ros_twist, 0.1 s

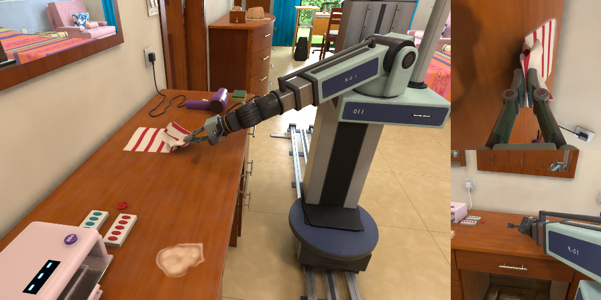R 304 -641 37, 0 -88 -48, 2 -48 88, 2. Base. Camera 1110 -388 505, -85 -13 -52, -16 99 1

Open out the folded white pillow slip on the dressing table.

twist: {linear: {x: 0.000, y: 0.008, z: -0.002}, angular: {x: 0.00, y: 0.00, z: 0.00}}
gripper: {position: 0.000}
cmd_vel: {linear: {x: 0.000, y: 0.000}, angular: {z: 0.00}}
